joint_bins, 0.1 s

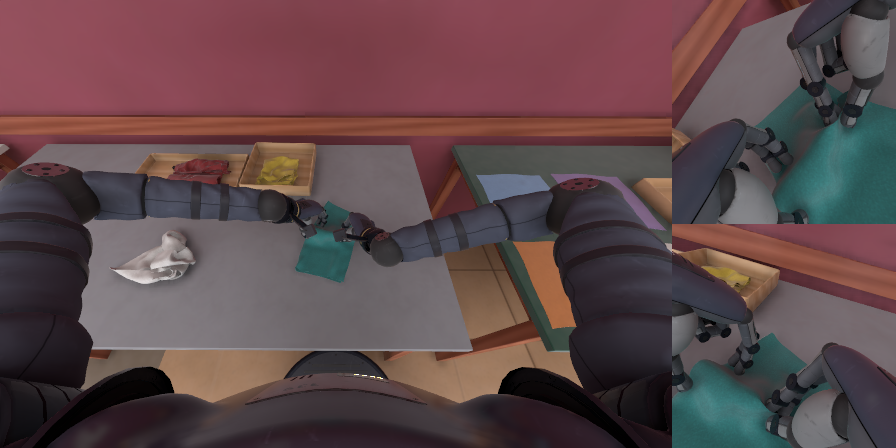R joints 77 32 -118 115 4 -60 133, 492 -20 35, 17 42 -89, 99 -7 15, 1, tips 15 34 126, 24 48 125, 7 52 127, -10 43 56, -22 41 51. L joints 84 36 -115 105 42 -37 57, 516 69 29, 0 0 -100, -78 63 0, 45, tips 15 -17 125, 24 -77 125, 7 -77 125, -10 -41 66, -22 -39 60. Torso joints 702. Base. Head 0 54. Camera 123 0 603, 58 0 -81, 0 -100 0

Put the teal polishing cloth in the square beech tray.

128 128 128 128 128 128 128 0 128 128 128 128 128 128 128 128 128 128 128 128 128 128 128 128 128 128 128 128 128 128 121 128 128 128 128 128 128 128 128 128 128 128 128 128 128 128 128 128 128 128 128 128
